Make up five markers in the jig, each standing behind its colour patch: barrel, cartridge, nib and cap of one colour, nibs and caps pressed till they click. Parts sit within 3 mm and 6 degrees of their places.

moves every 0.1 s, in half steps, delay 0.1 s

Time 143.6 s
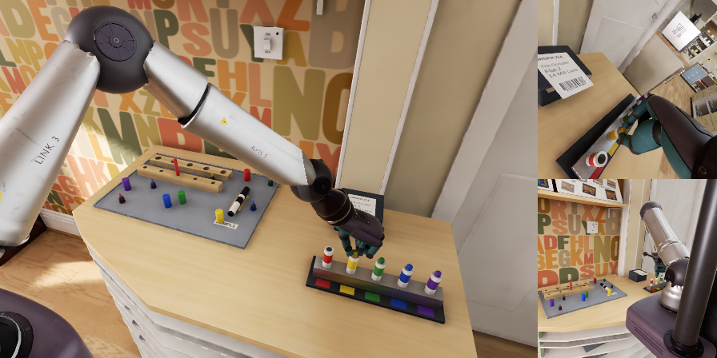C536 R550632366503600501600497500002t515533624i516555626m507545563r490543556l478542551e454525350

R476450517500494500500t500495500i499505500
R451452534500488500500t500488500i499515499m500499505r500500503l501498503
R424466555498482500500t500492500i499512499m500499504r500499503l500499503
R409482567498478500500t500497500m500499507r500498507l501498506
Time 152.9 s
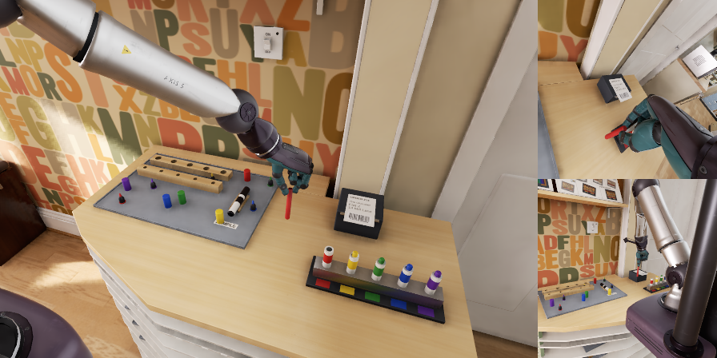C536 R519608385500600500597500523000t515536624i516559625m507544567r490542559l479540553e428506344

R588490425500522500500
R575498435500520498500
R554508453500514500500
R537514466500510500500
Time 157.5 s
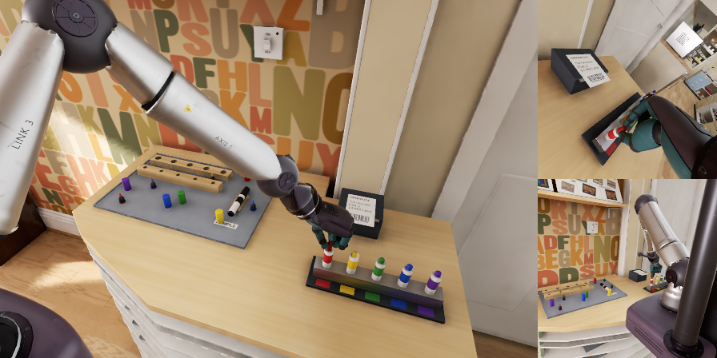C536 R536631369504600502600496507000t515536624i516559625m507544567r490542559l479540553e444519352

R498504498
hold
hold
hold
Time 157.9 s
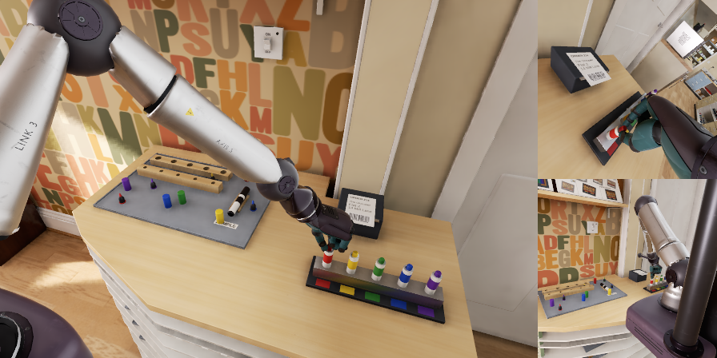C536 R536633369504600502600496507000t515536624i516559625m507544567r490542559l479540553e445520352

R498496500t501503499i501497499
R498492500t500501500i500499500
R498478498t500499500i500501500
R500464498t500497500i499503500
R500456498t500495500i499505500
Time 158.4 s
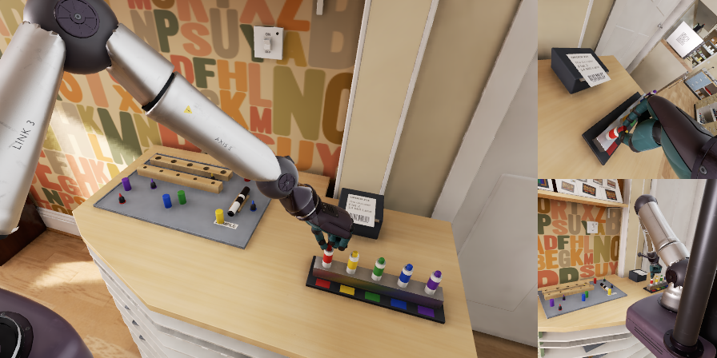C536 R536630369504600502600495507002t515535625i516560625m507544567r490542559l479540553e443518351

R500458498t500490500i499509500m500499503r500500502l500500502
R500472498i500506500m500498504r500500503l500500503
Ri500504500m500499504r500500503l500500503
Rm500499503l500500503
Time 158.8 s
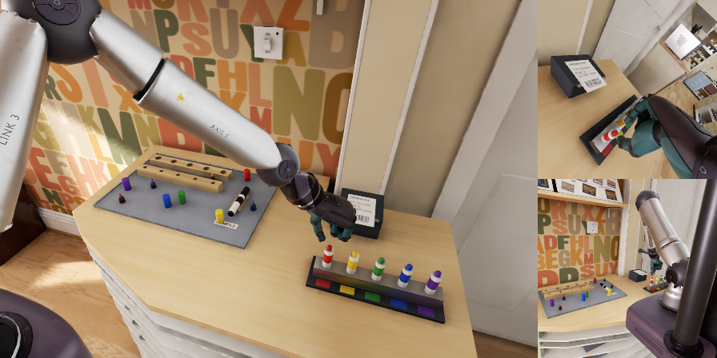C536 R536624369504600502600495507014t515526625i515568625m507543570r490542562l479540556e442516350

R498498498m500500502r500500502
R498498498m500500502
Rl500500501
Rt500496501i500505501m499500505r500499501
Rt500485502i501515502m498505523l500499501
Rt500473501i504527501m498527544r500499501
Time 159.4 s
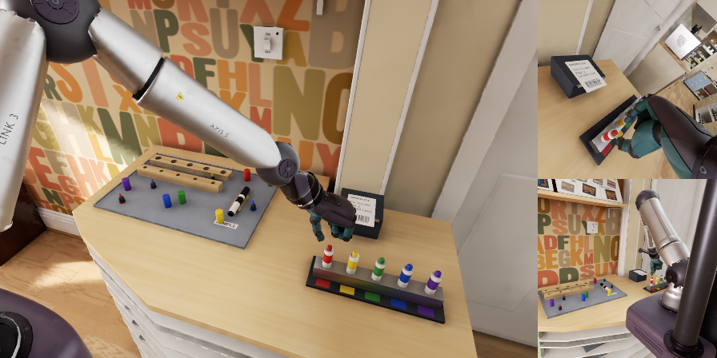C536 R536624369504600502600496507017t515524625i515570626m507542574r490542564l478540558e441515349

Rt500469498i504529498m499549545r500499501
Rt500477496i506520496m501557527l501500501
Ri505510497
Rm501519500
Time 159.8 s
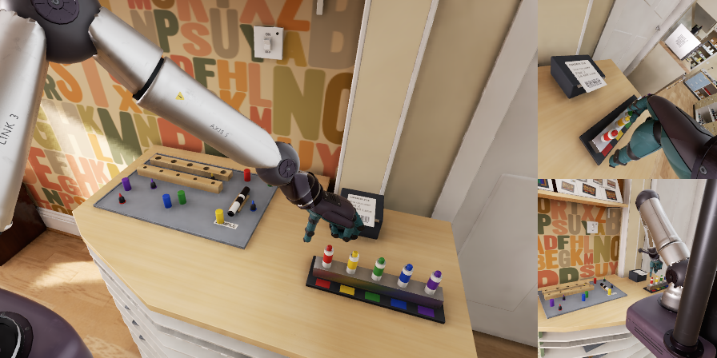C536 R536624369504600502600496507093t515490624i521602625m505595626r490540566l479539560e441515349

Ri502504499
hold
R498496500t500511502i501496500m500494500
R492486503t500517501i500488500m500488500
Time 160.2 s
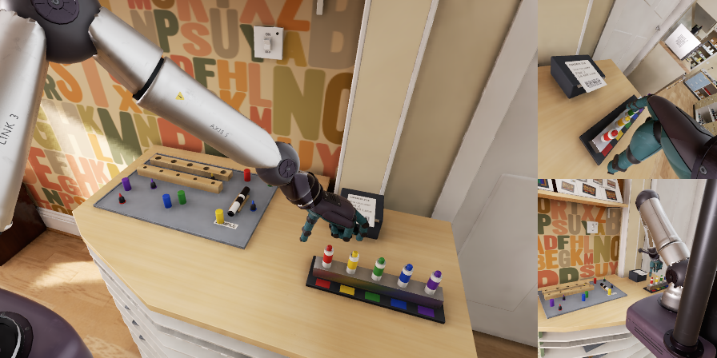C536 R536624369504600502600496507096t515488623i523604625m506606625r490540566l479539560e441515349

R483476510t500515501i500489500m500488500
R461474523t500511500i500494499m501488500
R439482537t500513500i500491499m501488500
R415496554t500513500i500489500m500488500
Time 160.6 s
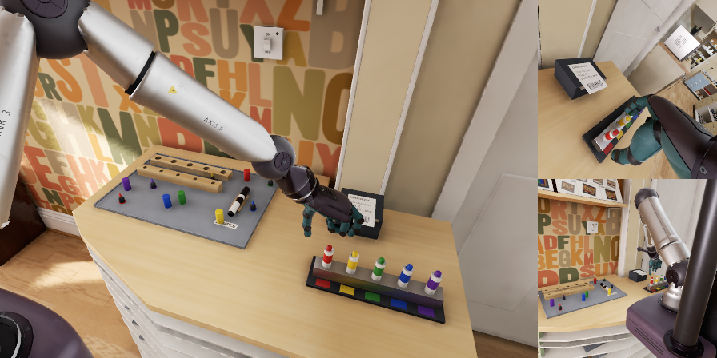C536 R532621372504600502600496507070t515506624i524591626m506590625r490540566l479539560e434514351

R399506562500500502500t500512500i500489500m500488500
R388512568t500509500i500488500m500488500
R386514570t500499500i500499500m500499500
R386516570t500504499i500497499m500498499r500500499l500500499
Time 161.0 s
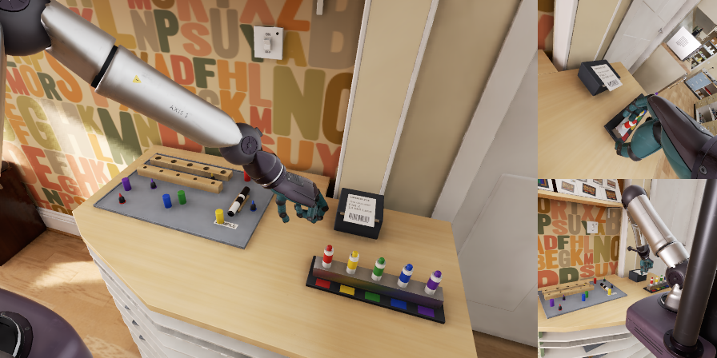C536 R514622384504600502600496507040t515520625i524576626m506575625r490540566l479539560e417516358

R388516570500498502500t500499500i500499500m500499500r500500501l500499500
R388516570t500505500i500495500m500495500r500500499l500500499
R388516570t500502500r500500501l500500501
R386516570t500503500i500499500m500499500l500501500
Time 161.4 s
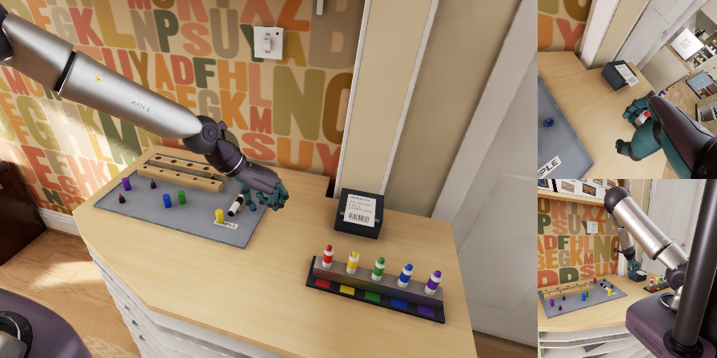C536 R494625397503600502600497508037t515522624i524574625m506573625r490540565l479539559e398522362

R388516570498498502500t500507499i500497500m500497500r500500499l500500499e415536501
R388516570t500501500i500499500m500499500r499500500l500500499e424534498
R390516569t500498500i500498500l500499500
R388516568r500500501l500500501
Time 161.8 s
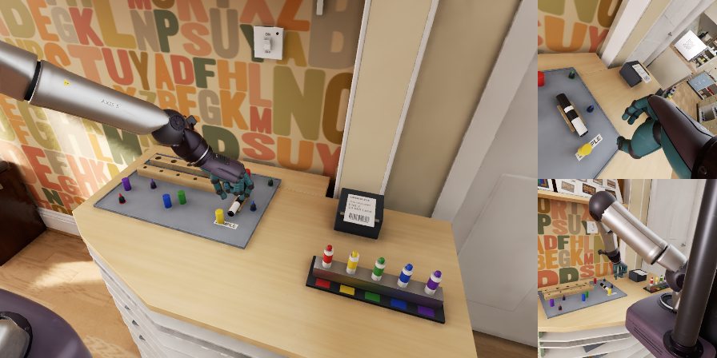C536 R474628411503600501600497509030t515526624i524572625m506571625r490540565l479539559e383529362

R388516570
R388516570500500502500
R388516570
R388516568499498504500
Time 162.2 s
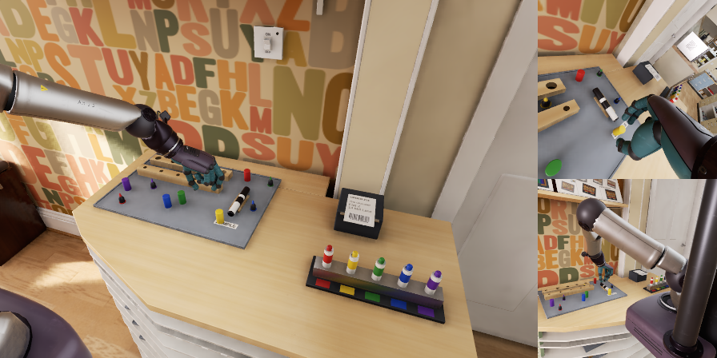C536 R454631424502600501600498509033t515523624i524571625m506571625r490540566l478539560e372537361

R388516568
R388514568
R388514570
R388514570
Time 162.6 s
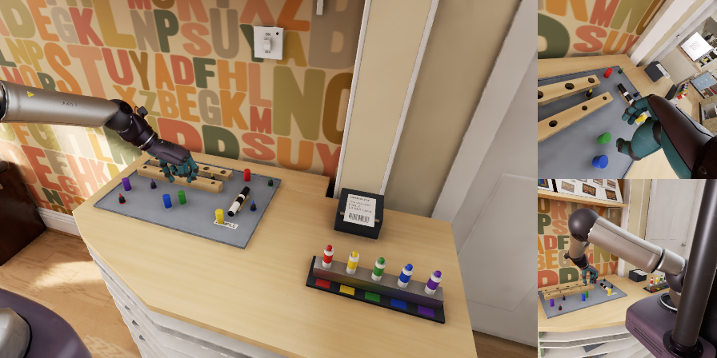C536 R433634437501600500600499510033t515522624i524571625m506571625r490540566l478539560e366544362

R390516569500498502500
R402518560
R419520550
R441522537
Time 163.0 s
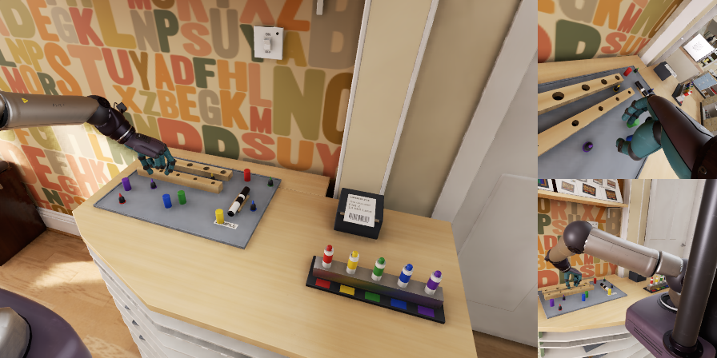C536 R416636448501600500599499510033t515522624i524571625m506571625r490540566l478539560e365552364

R461524523
R480522512
R494516503
hold
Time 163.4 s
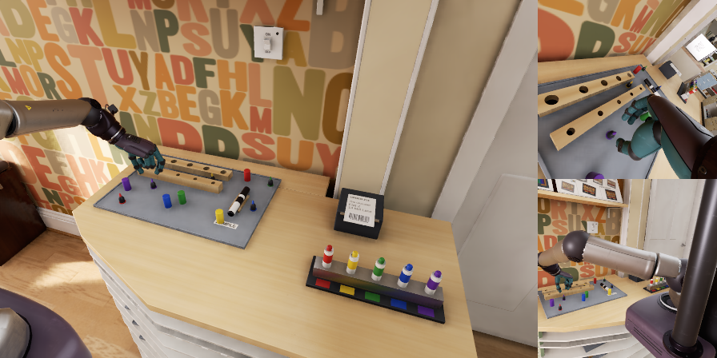C536 R408641454501600500599499510033t515522624i524571625m506571625r490540566l478539560e366559366

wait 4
R502498498
hold
hold
R502508496
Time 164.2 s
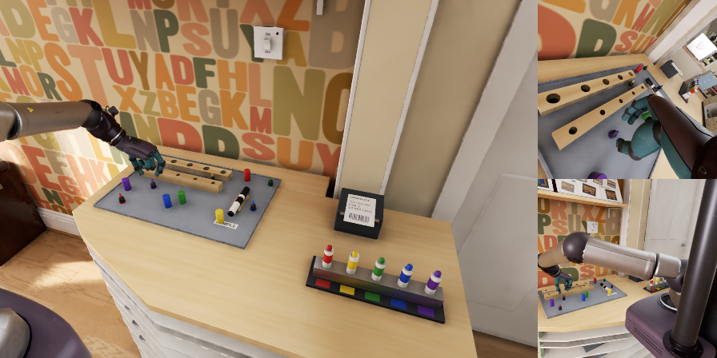C536 R408642454500600500599500510033t515522624i524571625m506571625r490540566l478539560e366559366

R502520496
R502538496
R502548498
R500546498
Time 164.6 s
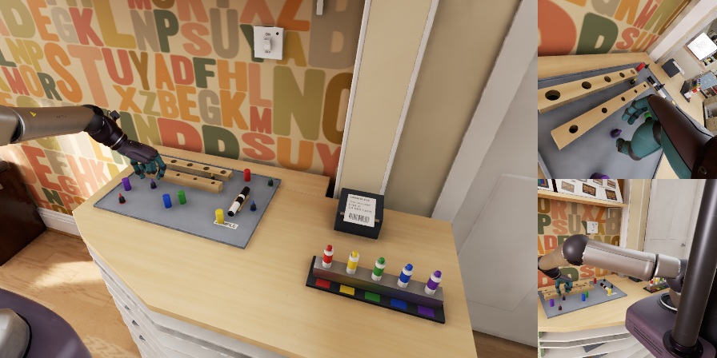C536 R408648454500600500599500511033t515522624i524571625m506571625r490540566l478539560e366563367

R501538496
R500524498
R502516498
hold
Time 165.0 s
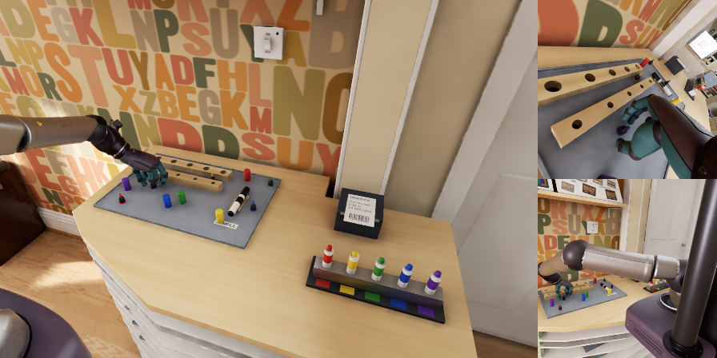C536 R408653454500600500599500511033t515522624i524571625m506571625r490540566l478539560e367566368

hold
hold
Rt500504500i500495500m500495500
hold
Rt500504500i500495500m500495500
